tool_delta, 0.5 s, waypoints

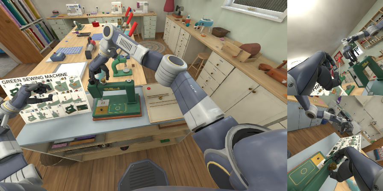R -232 356 418, 0 100 0, -92 0 -40, 34, tips 15 22 124, 24 71 125, 6 72 125, -10 40 66, -21 39 60. L -450 353 322, 68 41 61, -29 91 -29, 12, tips 17 -28 106, 17 -66 108, 6 -43 74, -10 -40 66, -21 -39 59. Base. Head -11 50. Camera 626, 0 77 64, 100 0 0

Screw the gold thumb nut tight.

R500500500500500500486t500505500i500491500m501491500r500500500l500500500 L500500500t500500500i500500500m500499499r500500500l500500499 B500500500
